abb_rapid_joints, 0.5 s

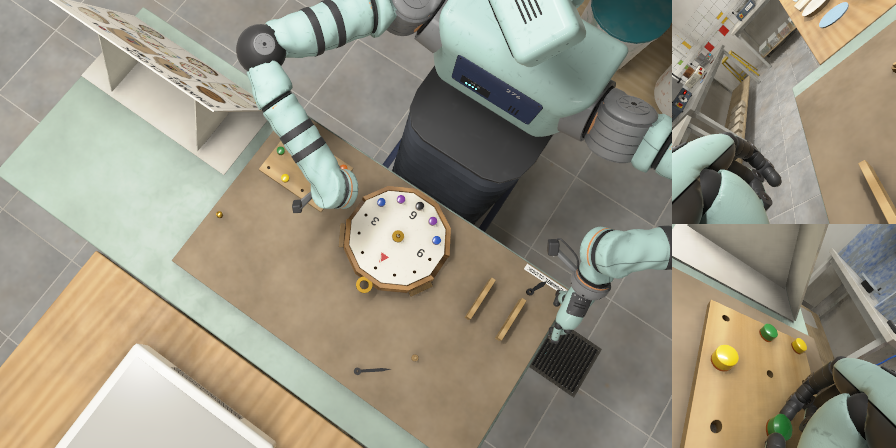R joints 97 57 -94 109 -125 132 -29, 414 -229 18, 1 0 -100, -62 -78 0, 6, tips 15 26 90, 15 51 92, 6 37 56. L joints 129 108 -114 140 -138 85 -123, 421 332 142, 0 0 -100, -94 -33 0, 24, tips 14 -14 90, 13 -65 92, 5 -36 62. Torso joints 195. Base. Camera 753 43 1289, -21 -13 -97, -57 82 1
T_ROB_R: MoveAbsJ [97.4,57.4,-93.6,109.1,-124.9,131.8,-29.3], vmax, fine, tool0;
T_ROB_R: g_MoveTo 5.8;
T_ROB_R: Set_thumb [14.5,25.7,90.0];
T_ROB_R: Set_index [14.9,51.4,91.7];
T_ROB_R: Set_middle [5.5,36.9,55.9];
T_ROB_L: MoveAbsJ [129.4,108.2,-113.7,140.5,-137.7,84.8,-123.5], vmax, fine, tool0;
T_ROB_L: g_MoveTo 24.3;
T_ROB_L: Set_thumb [13.7,-13.6,90.5];
T_ROB_L: Set_index [13.2,-64.8,91.6];
T_ROB_L: Set_middle [5.2,-36.2,62.0];
Set_torso [195.2];
Set_base [0.0,0.0,0.0];

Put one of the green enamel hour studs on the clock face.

T_ROB_R: MoveAbsJ [105.9,58.3,-94.0,109.6,-121.5,137.1,-33.9], vmax, fine, tool0;
T_ROB_R: g_MoveTo 0.0;
T_ROB_R: Set_thumb [15.4,35.4,85.7];
T_ROB_R: Set_index [17.0,40.5,86.1];
T_ROB_R: Set_middle [5.5,37.4,53.3];
T_ROB_L: MoveAbsJ [129.4,108.3,-113.7,140.5,-137.7,84.8,-123.5], vmax, fine, tool0;
T_ROB_L: g_MoveTo 25.0;
T_ROB_L: Set_thumb [13.6,-13.4,90.4];
T_ROB_L: Set_index [13.1,-64.8,91.6];
T_ROB_L: Set_middle [5.2,-36.4,61.7];
Set_base [0.1,0.1,0.0];
